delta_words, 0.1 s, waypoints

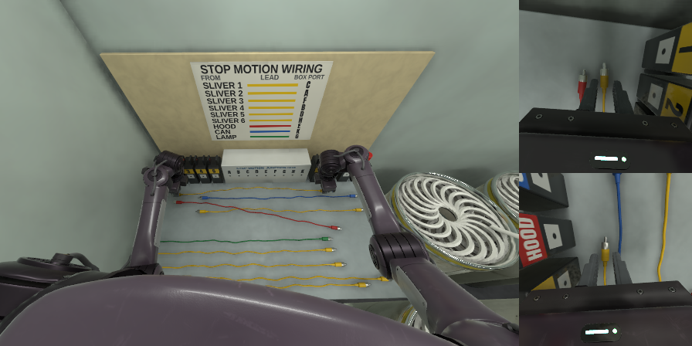R 285 644 415, 21 97 11, 1 11 -99, 22. L -358 644 399, -26 96 4, -3 -4 100, 23. Base. Head 10 52. Camera 680, 0 79 61, 100 0 0

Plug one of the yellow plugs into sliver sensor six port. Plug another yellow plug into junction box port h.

R right 3 down 15 away 1 cw 1 L left 4 down 15 near 1 tipaway 0 B500500500 E499500
